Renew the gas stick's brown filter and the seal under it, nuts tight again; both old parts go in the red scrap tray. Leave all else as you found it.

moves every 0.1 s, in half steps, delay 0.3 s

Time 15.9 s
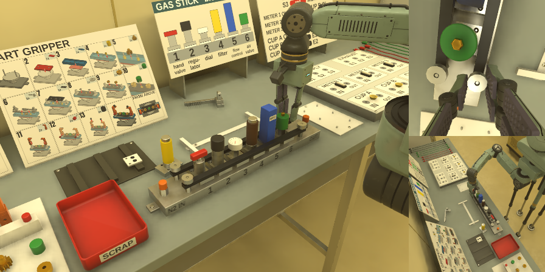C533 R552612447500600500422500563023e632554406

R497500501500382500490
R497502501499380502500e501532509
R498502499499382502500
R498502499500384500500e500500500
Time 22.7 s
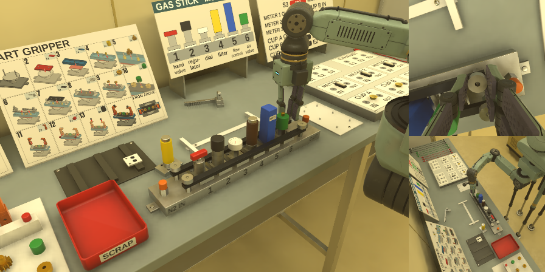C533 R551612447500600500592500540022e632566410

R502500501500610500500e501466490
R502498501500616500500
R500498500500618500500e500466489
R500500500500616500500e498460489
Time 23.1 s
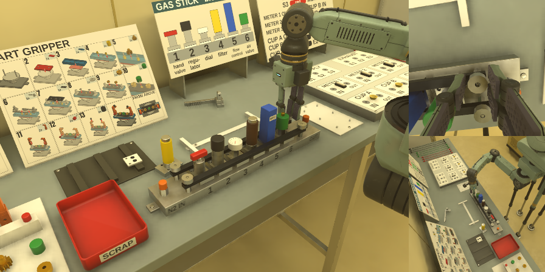C533 R551612447500600500594500535028e632567410

R500500500500618500500
R500498500500616500500e496462488
R500500500500618500500
R500500500500616500500e499490496
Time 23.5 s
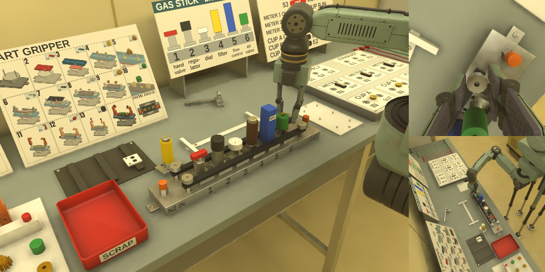C533 R552612447500600500586500449028e632559407

R500500500500620500500
R500500500500618500500e501508503
R500500500500618500500
R500500500500618500500e501506503
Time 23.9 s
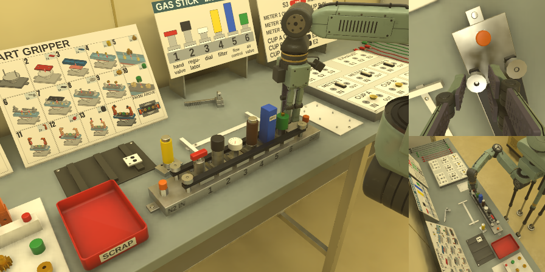C533 R551612447500600500525500403028e632553406

R500500500500618500500
R500500500500618500500e500500500
R500500500500618500500e500502500
R500500500500618500500e502506501
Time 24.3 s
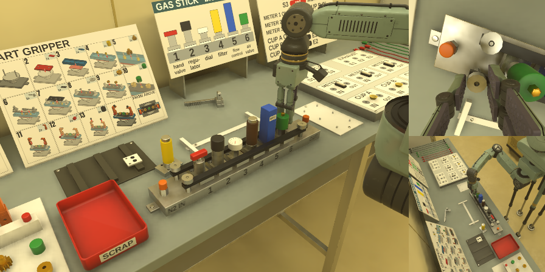C533 R551612447500600500432500427028e632554406

R500500500500616500500e500500500
R500500500500616500500e498496499
R500500500500618500500e499502502
R500500500500602500487
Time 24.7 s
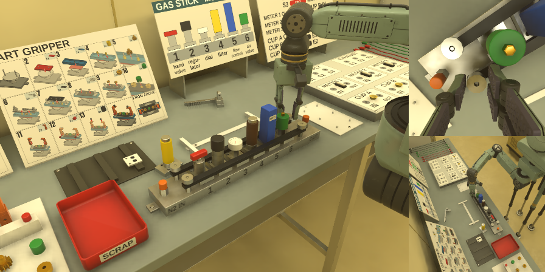C533 R552612447500600500400500508028e632554406

R500500500500520500500
R500500500500428500500
R499500502500388500500e504538512
R497500501500382500500
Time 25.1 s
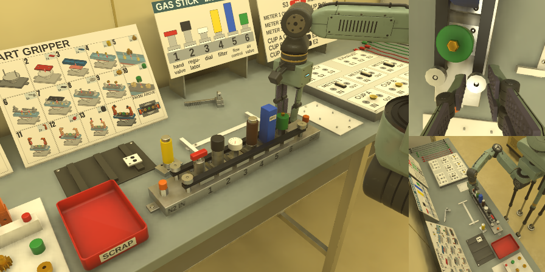C533 R551612447500600500433500574026e632553406

R497500501500380500500e502536511
R497500501499380502490
R497500501499382502500e501534509
R497500501500380500500e499528508
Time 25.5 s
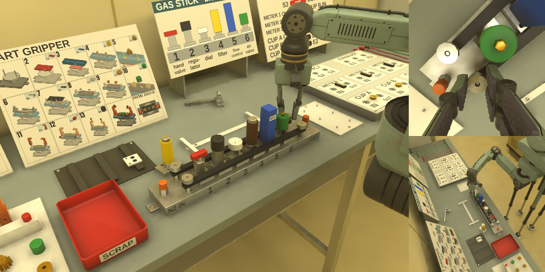C533 R552612447501600500400501502022e632560408

R498500499500380500500e500500500
R498500499499382502500e501496498
R498500499499382502500e499508502
R498500499500380500500e501496498
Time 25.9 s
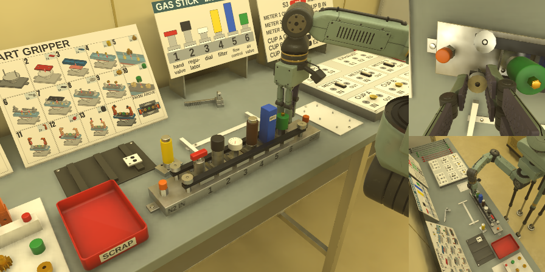C533 R552612447501600500435500424022e632567410

R498500499500380500500e500500500
R498502499498382499500e499508504
R499502497498384499500e501492498
R499502497500380500500e500500500
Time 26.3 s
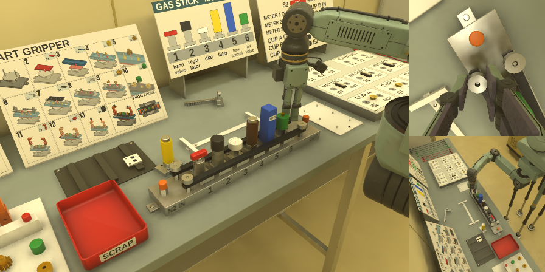C533 R552612447500600501520501402022e632566410

R501502498500380500500e500504500
R500502500498384499500e501494498
R500502500498382499500e499504502
R500500500500382500500e500500500
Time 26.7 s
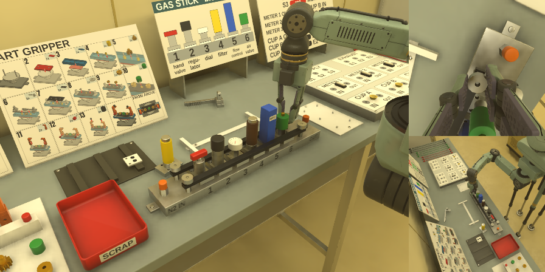C533 R551612447500600501589500454022e632566410

R500496500500384500500e501494498
R500494500500390500500e499504502
R500494500500430500500
hold
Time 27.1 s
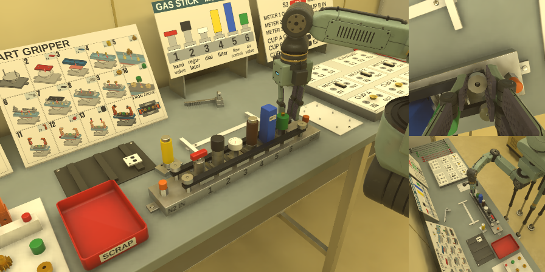C533 R551612447500600500592500540022e632566410

hold
R500500500500500500500
hold
R500496500500502500500
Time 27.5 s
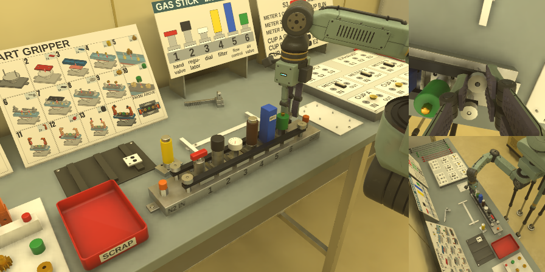C533 R551611447500600500567500574022e632567410

R500482500500508500500
R501468503500518500500
R507468511500548500500e501470492
R515474522500578500500e500460487
R527486537500596500500e503466486
R533496550500604500500e505474487
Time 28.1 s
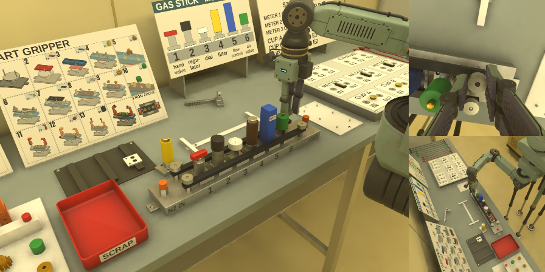C533 R552607447500600500572500569022e632565410

R536504555502610501500e501478490
R538512554503612499500e501482492
R536520553500610500500e500486494
R535526552500612500500e496488499
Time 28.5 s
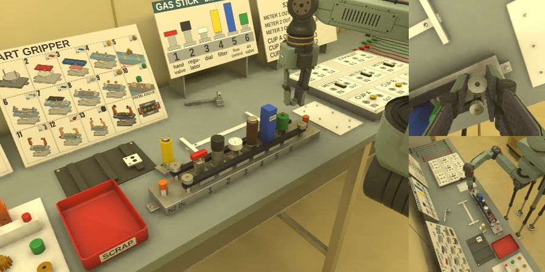C533 R557604455500600499600500507022e632558407

R533532550503612499500e496492501
R531536545503610499500e495496502
R530540542502608501500e494500504
R527540539500600500500e494502506
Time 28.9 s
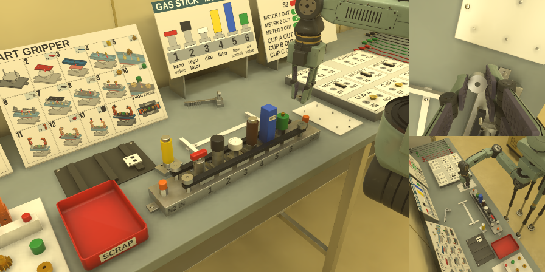C533 R565608467500600499571500429022e632555406

R520530528500576500500e493502508
R512518519503550499500
R507508509503526499500
hold
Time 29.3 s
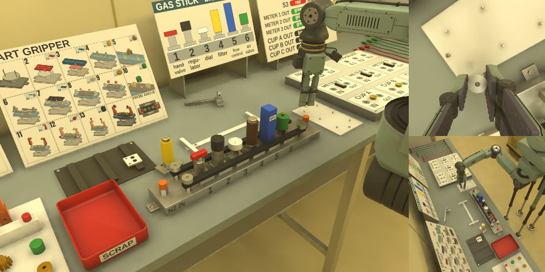C533 R572617476500600499497499400022e630555408

hold
hold
R498508499
R498516499
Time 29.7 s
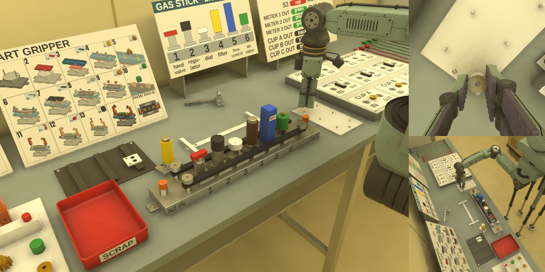C533 R573619479500600500473500404022e630555408

R498518499
R501516498
R501514498
R502512501
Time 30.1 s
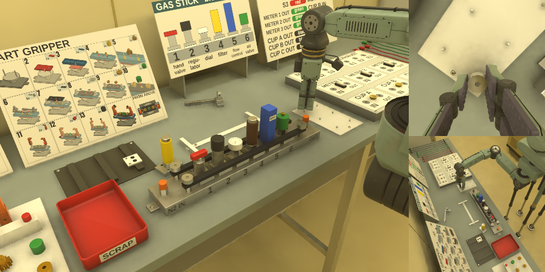C533 R573621479500600500473500404022e630556408

R501508503
hold
hold
hold
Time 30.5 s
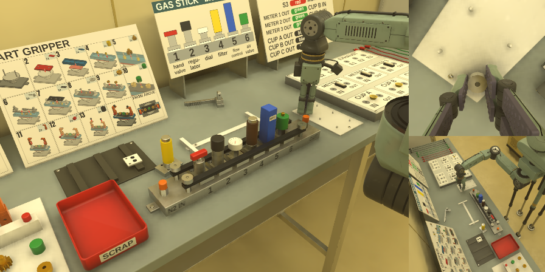C533 R573624479500600500474500404022e630558409

R498500499500500500510
R498500499500500500509
R500500500
hold
R501490498500502500500
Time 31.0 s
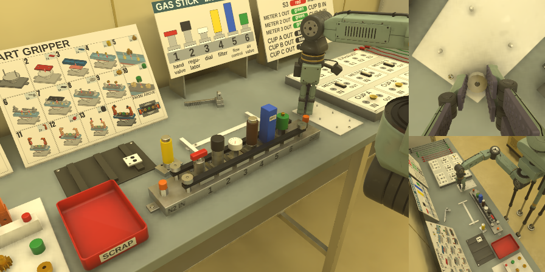C533 R573624479500600500474500404027e630558409

R499470496500506500500e495478496
R496460488500526500500e499476491
R492462474500554500500e508492490
R486464461497578501500e513498488
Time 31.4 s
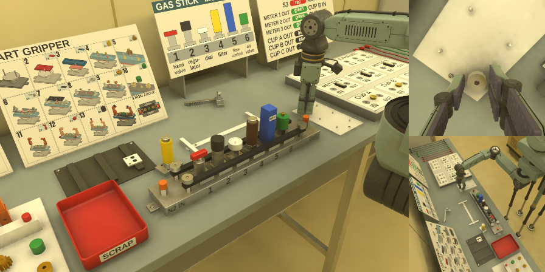C533 R573623478500600500472500404031e630558409

R483458452499596502500e514492484
R483458447500604500500e517494481
R482462443498606499500e513488481
R479470440498608499500e512480479
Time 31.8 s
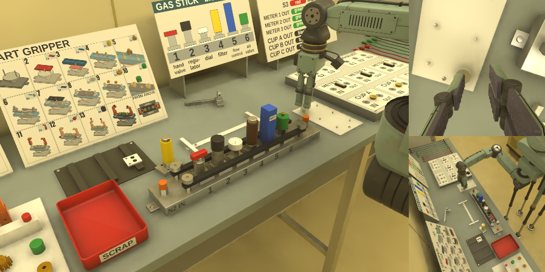C533 R571614472500600500432500427031e632554406

R478476437498608499500e512482479
R480486438497606501500
R478492435499604502500e511490481
R478496435500602500500e515508488
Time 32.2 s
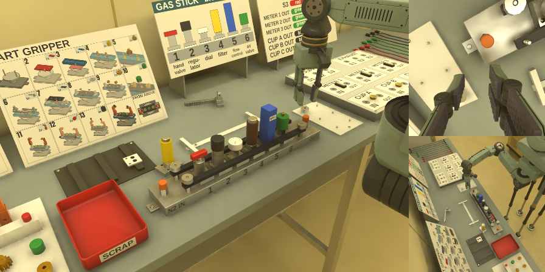C533 R566606459500600501400500498031e635551401

R477500433497606501500e510502489
R480504442497598501500e509506493
R486510457498584499500e506504496
R492518476498560499500
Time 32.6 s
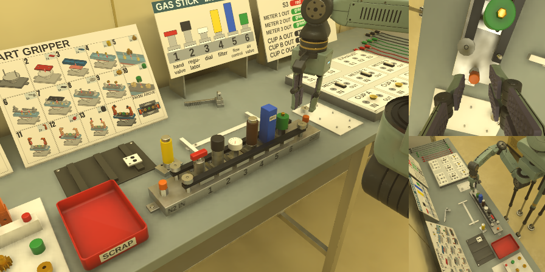C533 R561604445500600501428499569031e638549397

R496524488499536502500
R499524497499516502500
R502524501
R499520502
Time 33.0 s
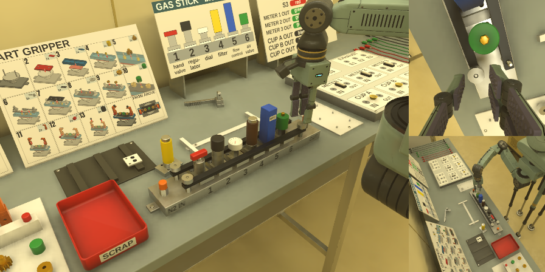C533 R559607437501600500476500597031e639549395

R500510500
R500502500500500500484
hold
hold
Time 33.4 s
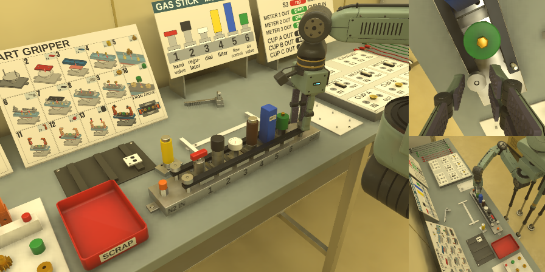C533 R559612437500600500480500598031e639550396

hold
hold
hold
hold
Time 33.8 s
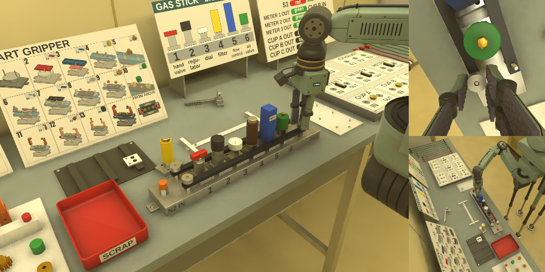C533 R559612437500600500480500598023e639551396

R500500500500500500490
hold
hold
hold
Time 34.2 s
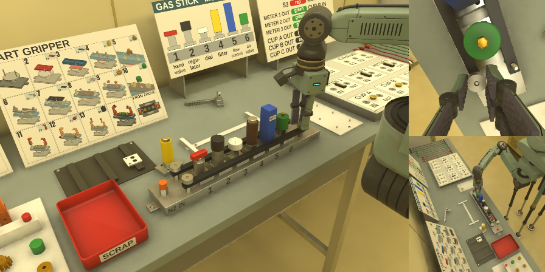C533 R559612437500600500480500598022e639551396

hold
R500500500500450500500
R500500500500400500500e505538515
R500500500500384500500
R500500500500384500500e503542516
